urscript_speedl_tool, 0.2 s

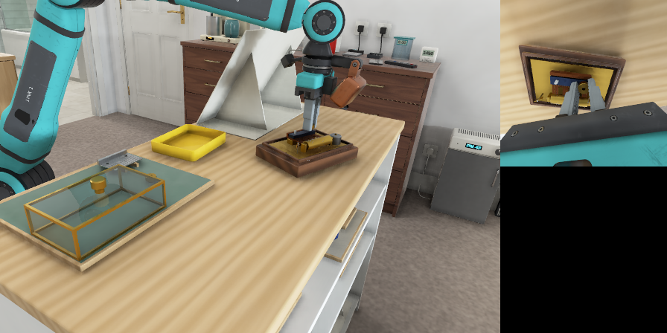R 153 260 807, 0 100 0, 52 1 85, 18. Camera 334, 2 42 91, 100 -5 0

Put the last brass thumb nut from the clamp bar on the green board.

speedl(in_tool([0.002, -0.001, 0.000, -0.04, 0.00, -2.09]), a=5)
rq_move(228)
